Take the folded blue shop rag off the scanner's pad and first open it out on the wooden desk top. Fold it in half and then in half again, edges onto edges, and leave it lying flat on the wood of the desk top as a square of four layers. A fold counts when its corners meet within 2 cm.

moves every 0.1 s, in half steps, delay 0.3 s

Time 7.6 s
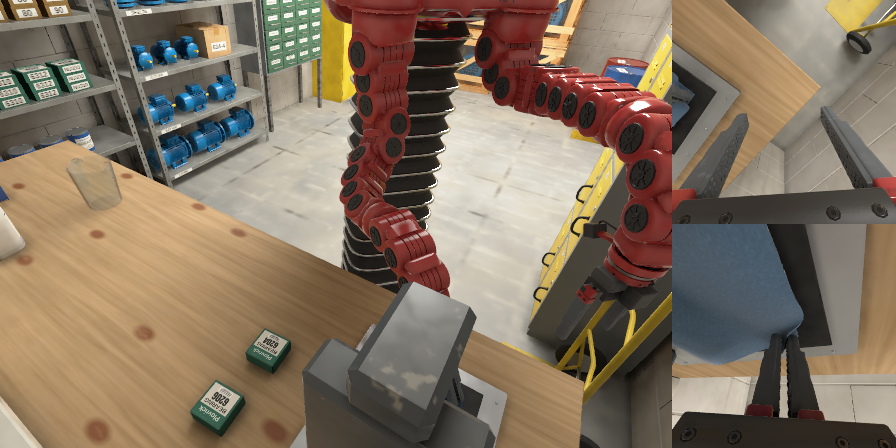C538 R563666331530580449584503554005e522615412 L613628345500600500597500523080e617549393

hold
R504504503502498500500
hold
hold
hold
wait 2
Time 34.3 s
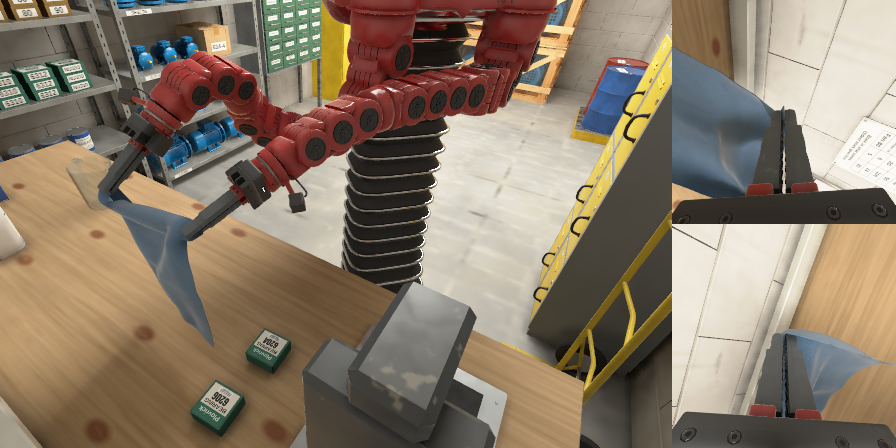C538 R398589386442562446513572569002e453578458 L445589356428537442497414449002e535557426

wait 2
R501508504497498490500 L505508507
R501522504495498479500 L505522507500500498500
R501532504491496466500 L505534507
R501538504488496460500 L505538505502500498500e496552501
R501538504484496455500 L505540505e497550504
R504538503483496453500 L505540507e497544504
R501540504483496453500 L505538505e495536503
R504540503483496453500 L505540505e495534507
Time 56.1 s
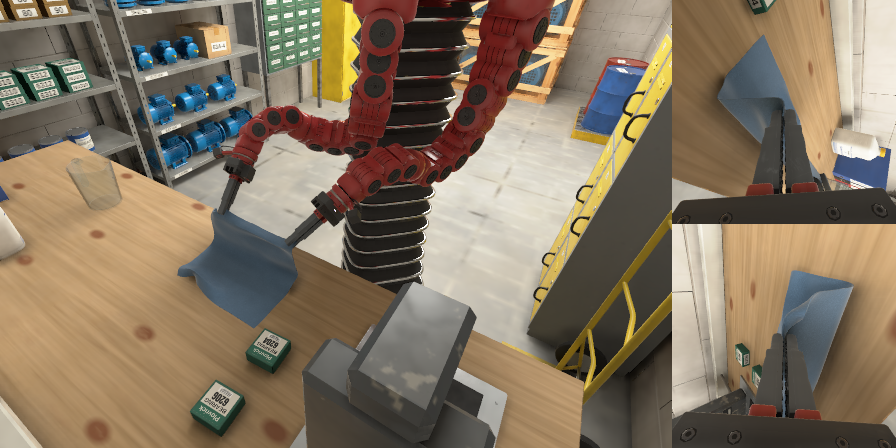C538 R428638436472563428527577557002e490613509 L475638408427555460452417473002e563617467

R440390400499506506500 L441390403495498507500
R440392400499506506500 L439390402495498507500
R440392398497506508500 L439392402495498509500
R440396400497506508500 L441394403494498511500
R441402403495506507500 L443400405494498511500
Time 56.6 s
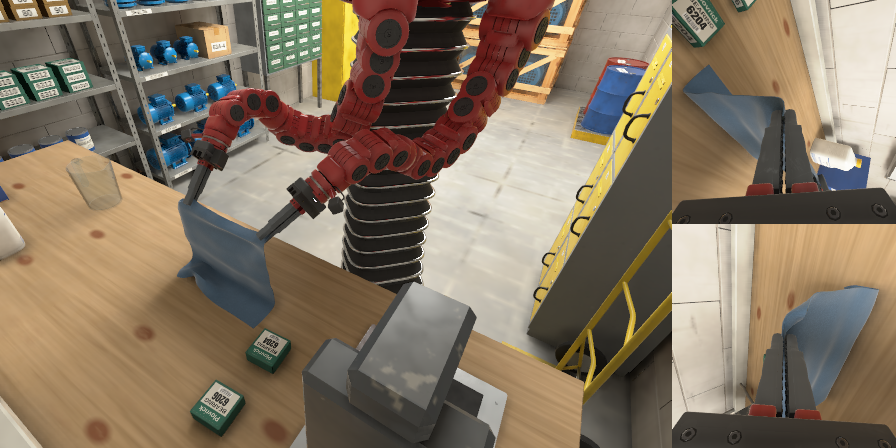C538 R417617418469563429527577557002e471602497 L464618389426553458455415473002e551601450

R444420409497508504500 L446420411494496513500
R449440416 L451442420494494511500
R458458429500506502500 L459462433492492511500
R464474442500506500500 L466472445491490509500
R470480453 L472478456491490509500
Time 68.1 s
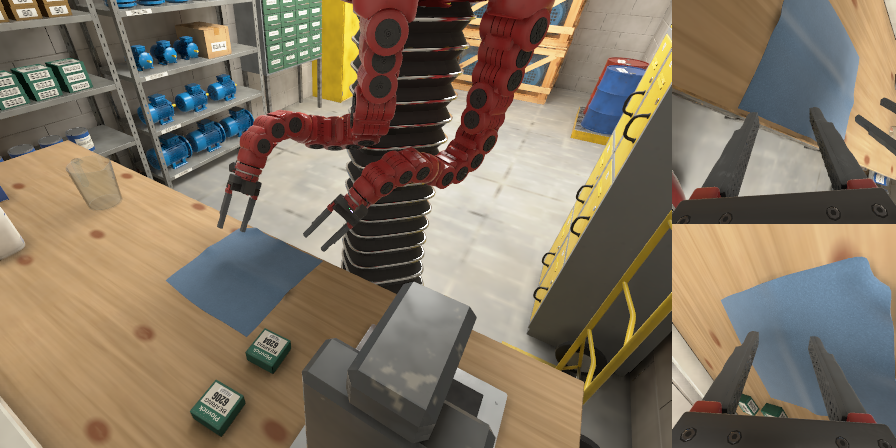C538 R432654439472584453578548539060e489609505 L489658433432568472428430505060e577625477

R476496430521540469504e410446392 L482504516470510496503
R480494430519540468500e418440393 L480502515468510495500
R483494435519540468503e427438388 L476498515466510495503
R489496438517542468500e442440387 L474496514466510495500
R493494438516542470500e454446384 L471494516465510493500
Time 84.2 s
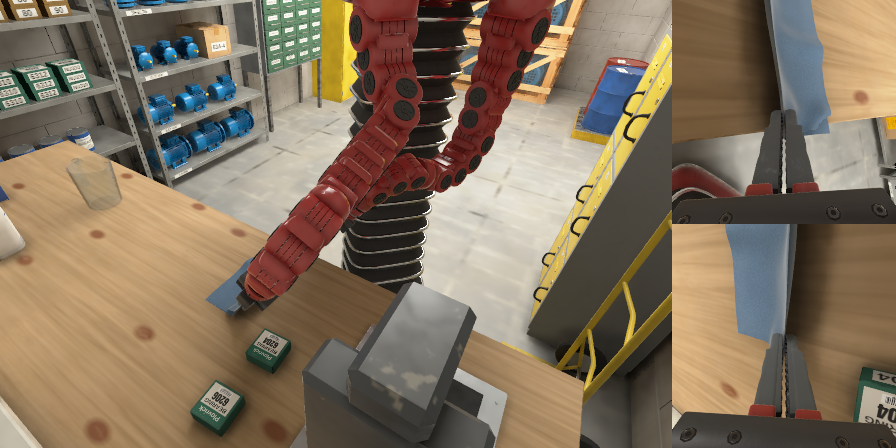C538 R451661383461585535570552452003e506588398 L484661435431570484432444548003e573623470

R446410508481496475500e431390502 L446420508476490470500
R448420509479494477500e431406514 L448428509482492469500
R452428511478494483500 L450438511497494465500
R454438512478494487500 L456444512509496465500
R467454507481496491500 L470460510512498471500
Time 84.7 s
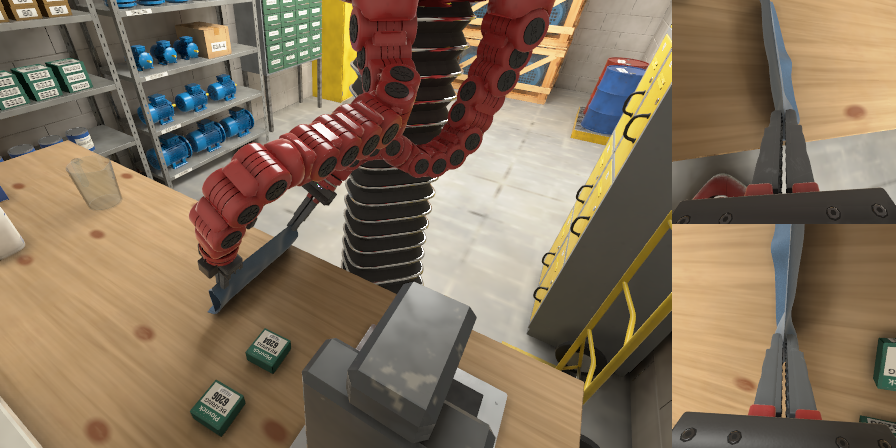C538 R441645385481594529579532448003e491569396 L474646435443575467423467555003e556613474

L485472508
R493486503
hold
L502494502
hold
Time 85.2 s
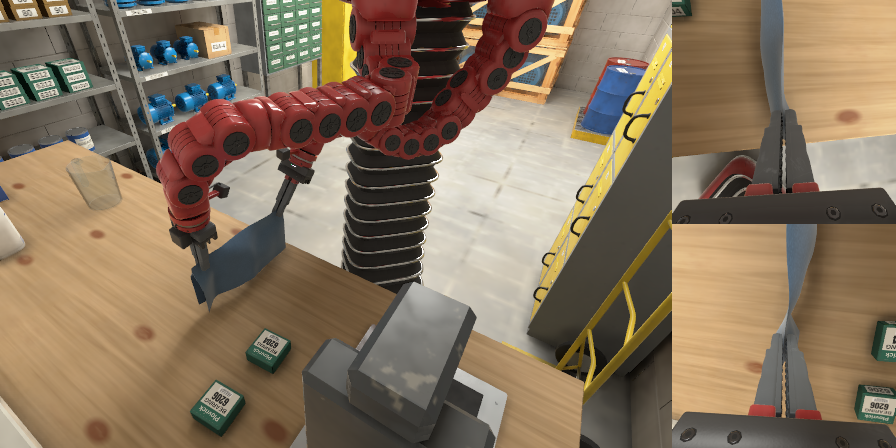C538 R433635386489598516583518447003e483558401 L465637437460585467417482553003e537597473

hold
hold
hold
R502498502
hold
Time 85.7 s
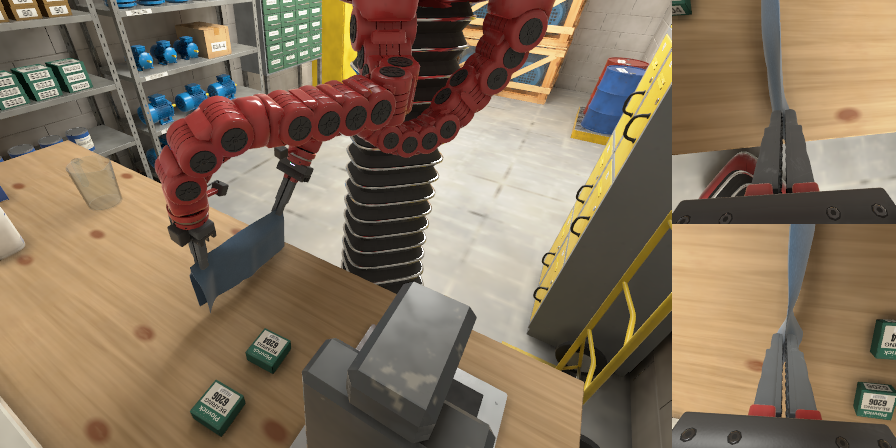C538 R433634386489598515583518447003e482557401 L465637437461586467417482553003e536596473

hold
L499498504
hold
hold
R502496502
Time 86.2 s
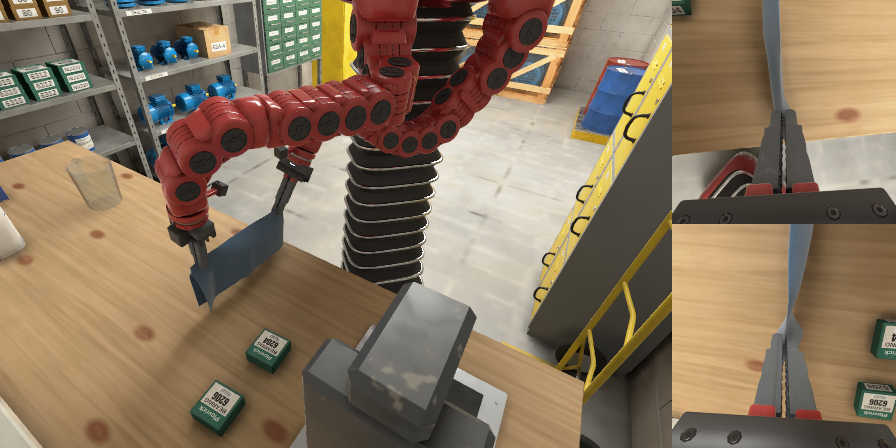C538 R433635386489598515583518447003e482557401 L465637437461586467417482553003e536596473

hold
hold
hold
hold
hold
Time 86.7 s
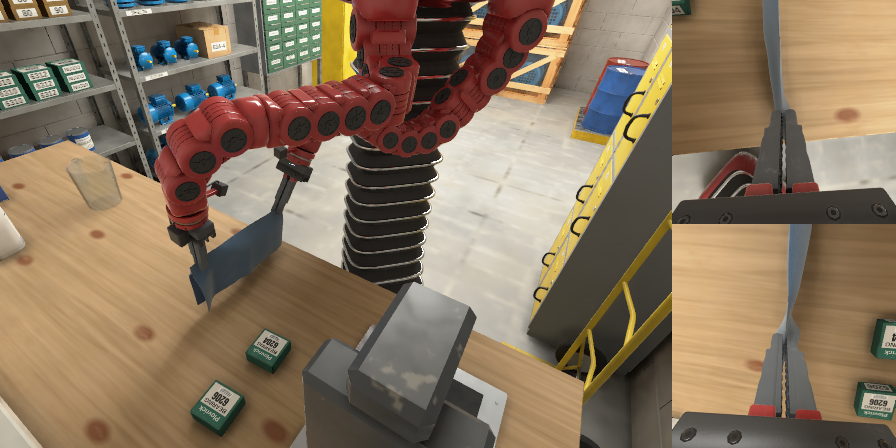C538 R433635386489598515583518447003e482557401 L465637437461586467417482553003e536596473

hold
hold
hold
hold
hold
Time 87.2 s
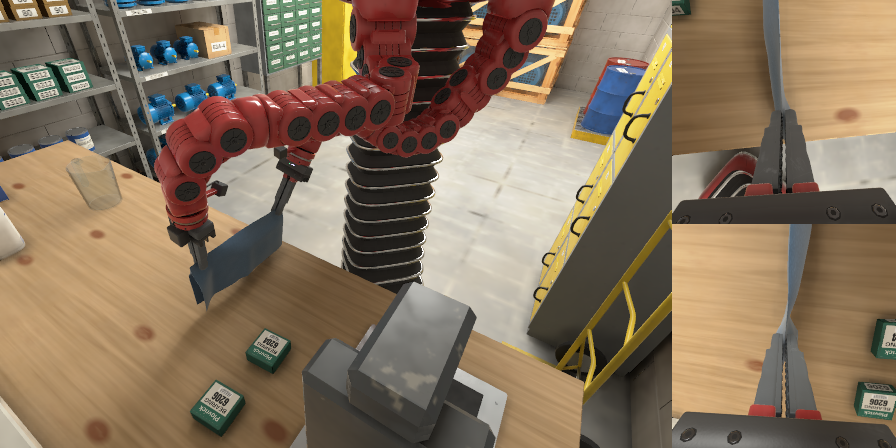C538 R433634386489598515583518447003e482557401 L465637437461586467417482553003e536596473

hold
hold
hold
hold
hold
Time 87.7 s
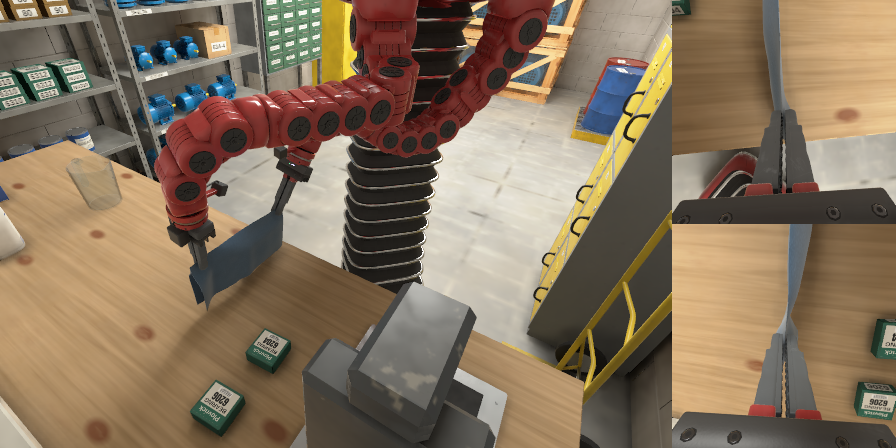C538 R433634386489598515583518447003e482557401 L465637437461586467417482553003e536596473

hold
hold
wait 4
R493512509502498498500 L493512507488498496500
R484526514504496499500 L484526514481496493500
R470536524503498496500 L470536524479496491500
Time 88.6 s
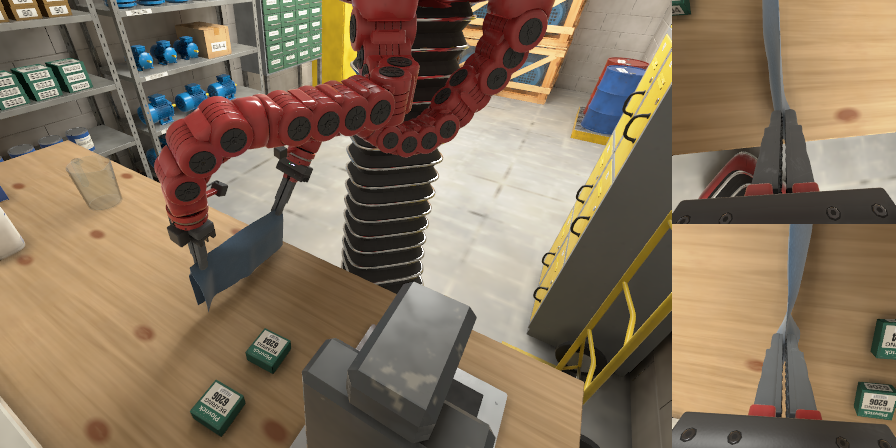C538 R433634386489598515583518447003e482557401 L465637437461586467417482553003e536596473

R459538531499500496500 L459536531485496492500
R451532533495502495500 L450530535495496495500
R448528535492502497500 L450528537503496494500
R447530535492502499500 L446524539507498497500
R446534539492500501500 L446528541510500497500
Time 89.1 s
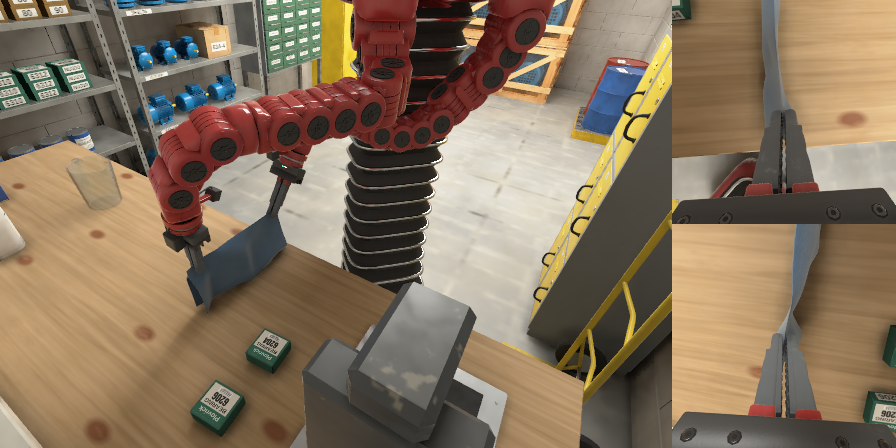C538 R428640389491598517584517448003e478560402 L460642440466585459415491552003e532596479

R442540538492500503500 L445536543510502499500
R444544538491498505500 L446538541510504501500
R450542535491498505500 L452536538510504503500
R459538531491498505500 L461528531508504503500
R468532524493498505500 L466524527508504503500
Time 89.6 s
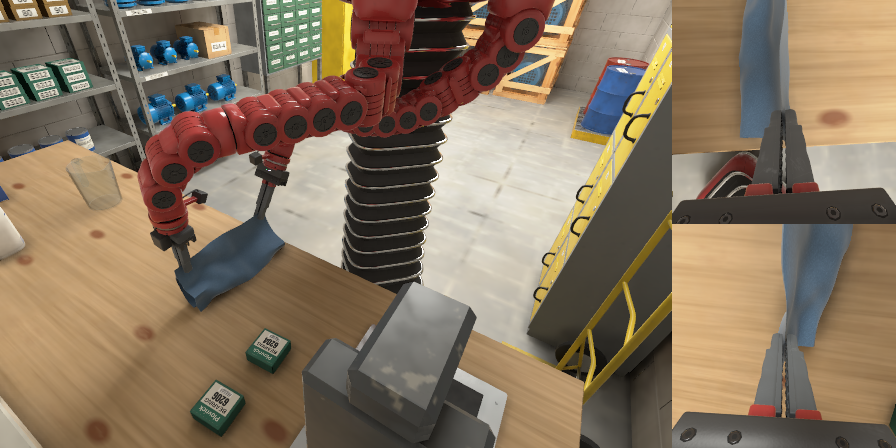C538 R418647395491599512584514447003e467563407 L450648446469587463414491550003e521590484

R477524521495498505500 L475516523506504503500
L487510518
hold
hold
hold
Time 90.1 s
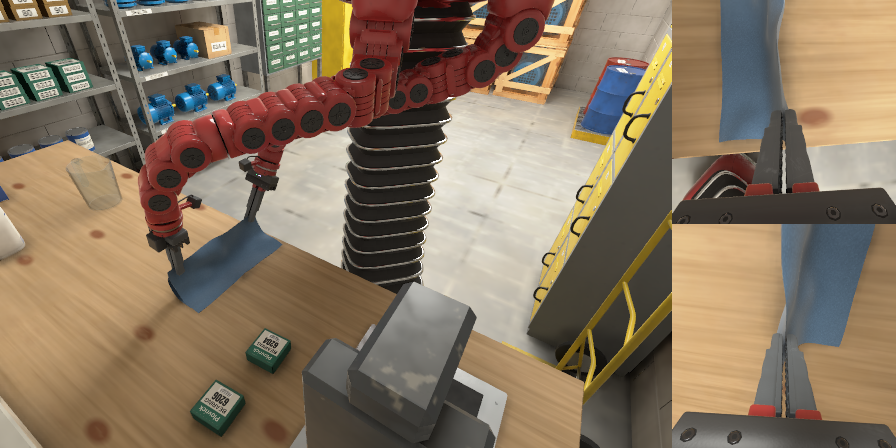C538 R411654400489599508584514447003e462567412 L442654451467588467415487552003e513580485

hold
hold
hold
R504494513498500498500 L512498514e511518522
R511492522 L517492521497500504500e522534542
R516488529 L522488529e538546548
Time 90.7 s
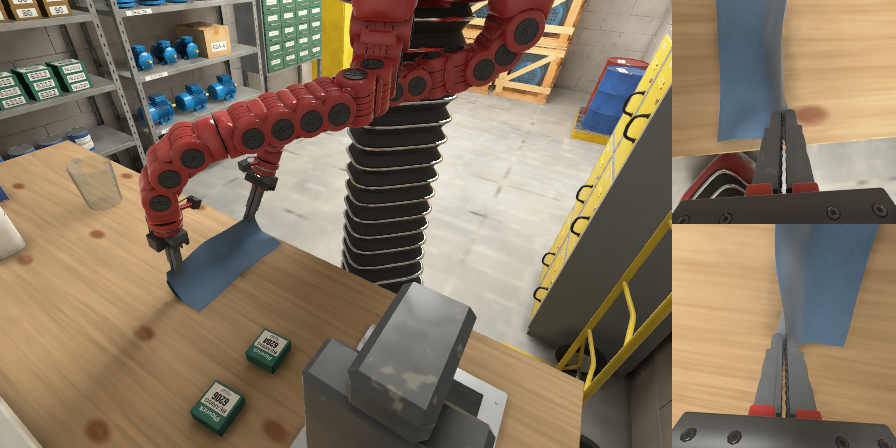C538 R410655400488599508584515448003e461567413 L442654452466589468416487552003e511576484

R521492539496500497500 L525488536493500505500e546556545
R522502546497500495500e499476524 L524494544493500507500e545556539
R511518548493500493500e471476534 L514514546495500509500
R498532544489500490500 L498530542496500514500
R486542538484500486500 L482542538496498516500
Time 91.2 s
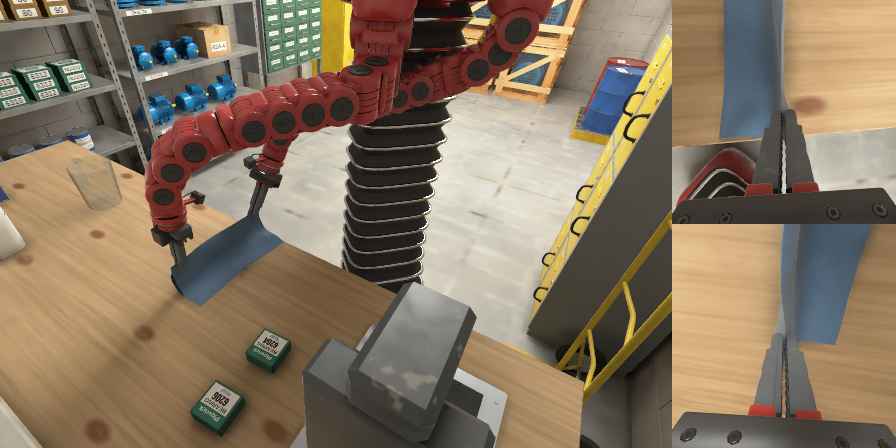C538 R412654405489599506584512448003e463564415 L445653456464587467416485552003e518585491

R474544529482500485500 L476548529495498518500
R474544525482500485500 L476548525497498518500
R477544521484500486500 L477542521498498516500
R481542518484500488500 L479540519498498516500
R484540516485500490500 L482534516498498514500
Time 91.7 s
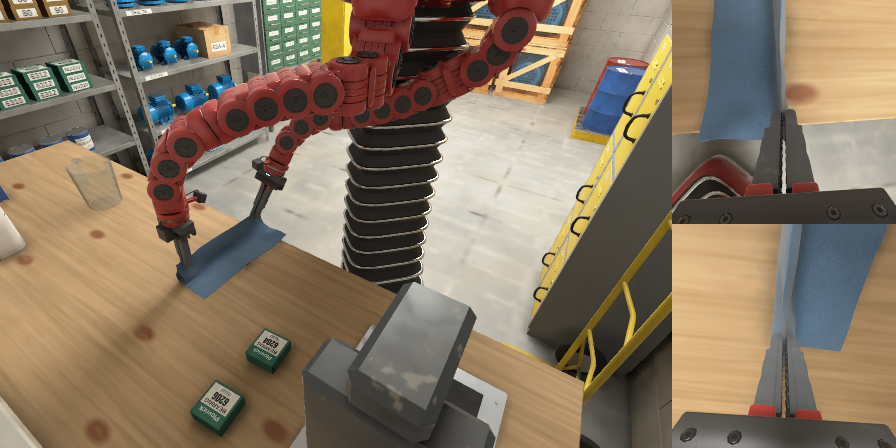C538 R410661411496600499585503447003e455563422 L443660462458583465417480552003e520590496

R488532510487500492500 L486526516498500512500
hold
hold
hold
hold
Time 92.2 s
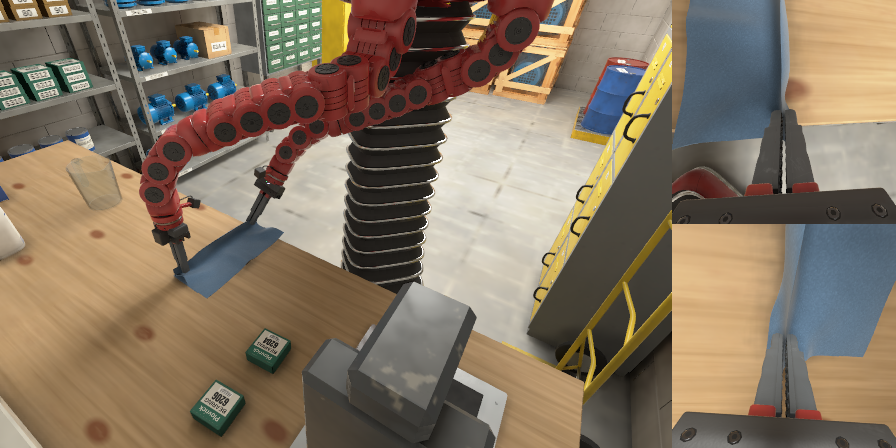C538 R406668414503600491585492447003e445572430 L439667465451579463418473551003e518592498

L504498503
hold
hold
hold
hold
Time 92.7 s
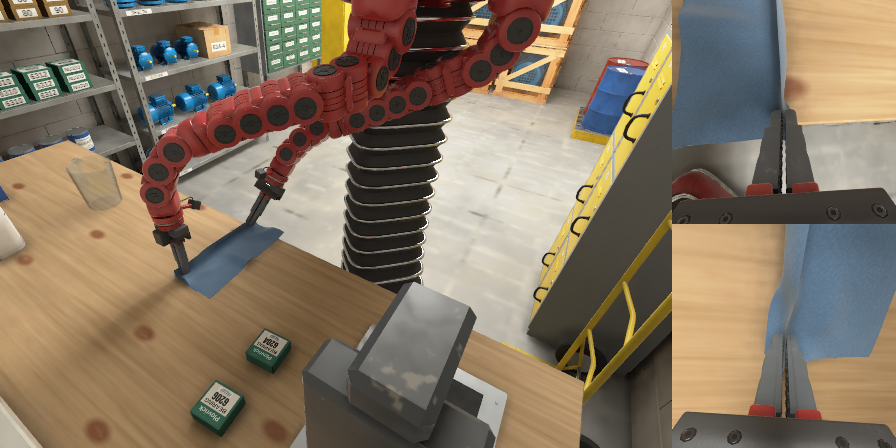C538 R406669414504599489584491447003e444574432 L438668465450578463419473551003e518593498

R502496502
hold
Re498502500 L506494503e505514505
R500496502e498502500 Le514528504
Re498502498 Le518546503
Re501506496 L506496503500500500500e518554499
Re503508496 Le517556496
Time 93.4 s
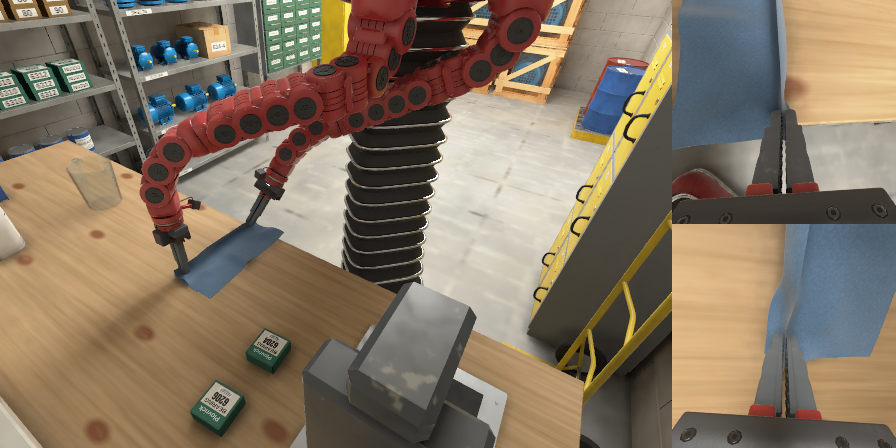C538 R406669414504599489584491447003e444573432 L438668465450578463419473551003e517592497

R502494500e503510496 L502496500e513554494
Re503512496 Le507550495
Re505514497 Le503544496
Re504516499 Le501544496
Re506518499 Le501544496
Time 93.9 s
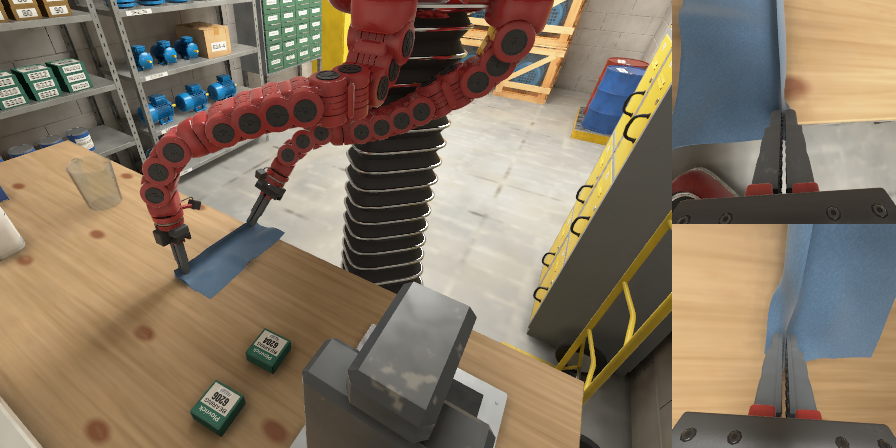C538 R406669414504599489584491447003e445573431 L439668465450579463419472551003e522603497

Re506522499 L502498502e499540496
R500498502e506522499 Le496534497
Re504520499 Le494526497
Re502518498 Le494520499
R502498502 L500500502
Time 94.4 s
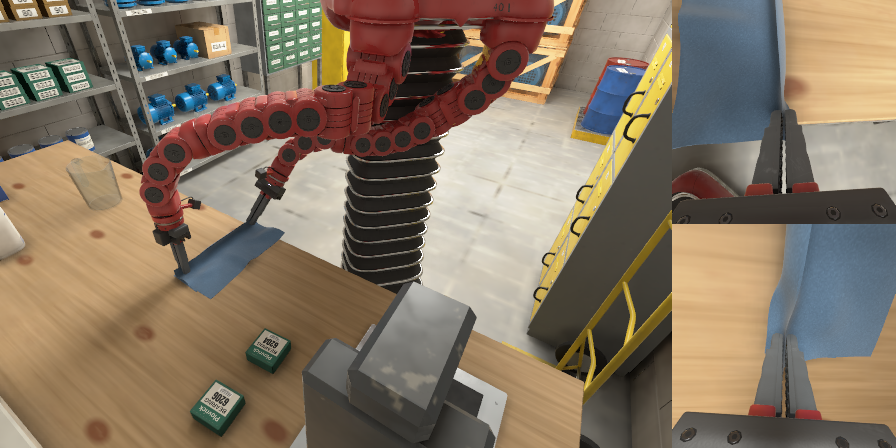C538 R406669414504599489585491447003e446575431 L439668465450578463419472551003e523612496

hold
L502500502
hold
hold
R497478506 L497480506
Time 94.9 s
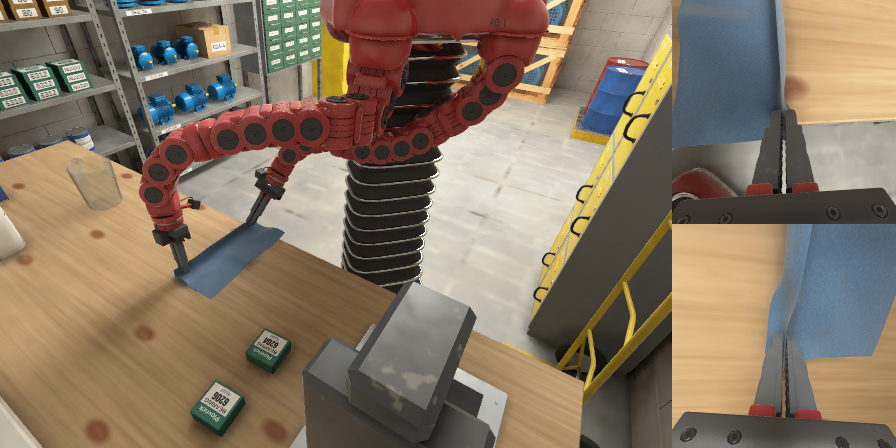C538 R406669414504599489585491447003e447578430 L439668465450578463419472551003e523617496

R491458509498502500500 L490460511
R480442515494502499500 L479446517500500502500
R473444522492502499500 L468444524499498504500
R461464531490500497500 L459466531499498506500
R454490536488500496500 L453490534499498508500
R455514534488500496500 L457512532499498508500
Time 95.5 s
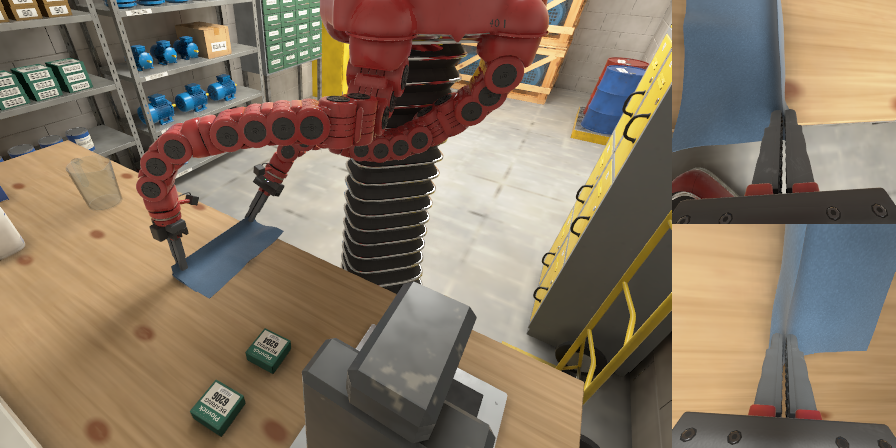C538 R405665415504599488584491447003e447576431 L438664466450578463419472551003e521614496

R463532531488502496500 L463530529499498508500
R470540524 L470536526
R477540521492502499500 L476540525499500506500
R486530514494500499500 L483526520
R495520509
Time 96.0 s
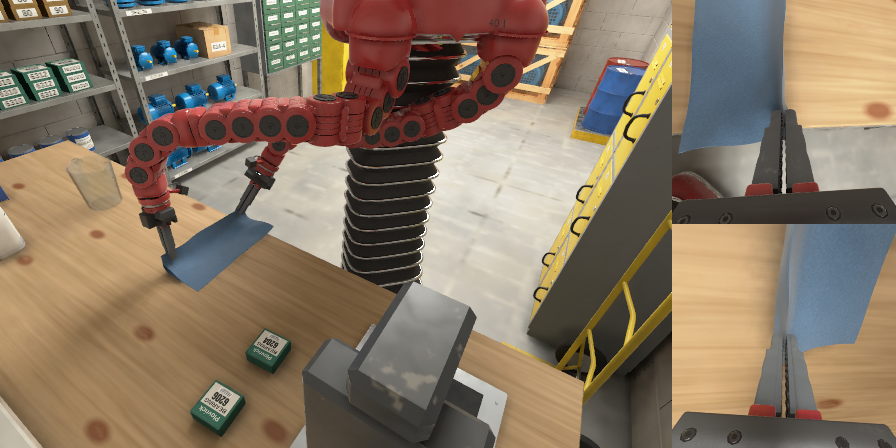C538 R397663420506598482584485447003e439577439 L429662471448576462419470550003e515607502

hold
R502506502498500500504 L502500502
hold
hold
hold
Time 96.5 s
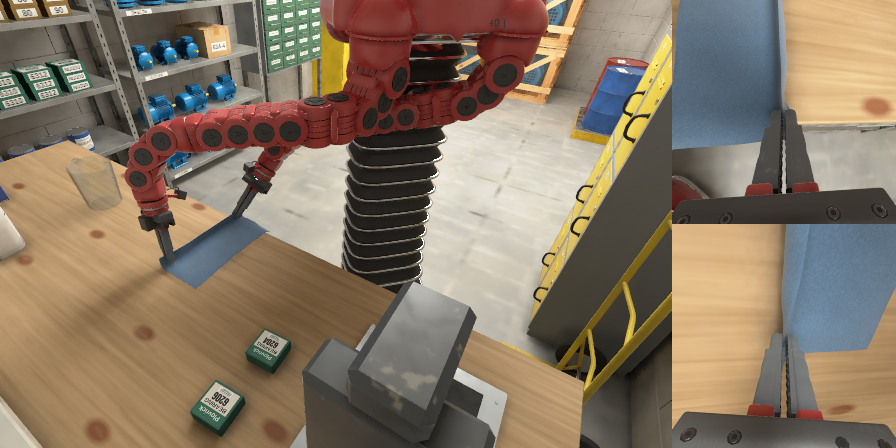C538 R393668423507597479583482448004e435583444 L426667474446575461420468550003e511601504

hold
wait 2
R502500500502500500512 L504498503500500502513
R500498502504500501516 L502496502500500502517
R495494505506500503500 L497492506501500504500
R491484509505500507504 L493484509503500507513
